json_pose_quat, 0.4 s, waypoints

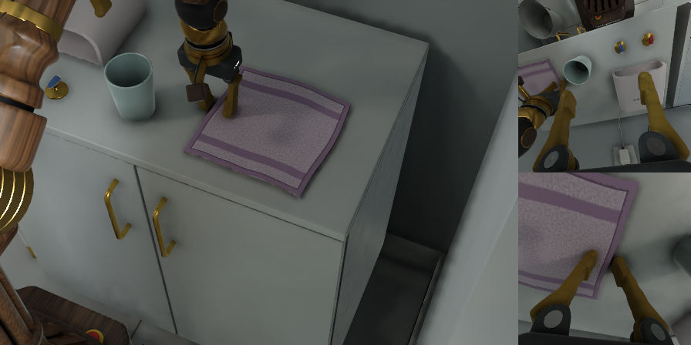R 470 -281 16, 0 -5 -100, 3 100 -5, 25. L 423 -80 211, 0 0 -100, 0 100 0, 100. Camera -227 -678 962, 52 24 -82, 41 -91 -2
{"right": {"position": [0.470, -0.281, 0.016], "rotation": [0.002, 0.016, 1.000, -0.027], "gripper": 0.025}, "left": {"position": [0.423, -0.080, 0.211], "rotation": [0.000, 0.000, 1.000, 0.000], "gripper": 0.100}}

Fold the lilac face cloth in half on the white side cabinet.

{"right": {"position": [0.469, -0.281, 0.017], "rotation": [0.002, 0.016, 1.000, -0.025], "gripper": 0.019}, "left": {"position": [0.423, -0.079, 0.210]}}
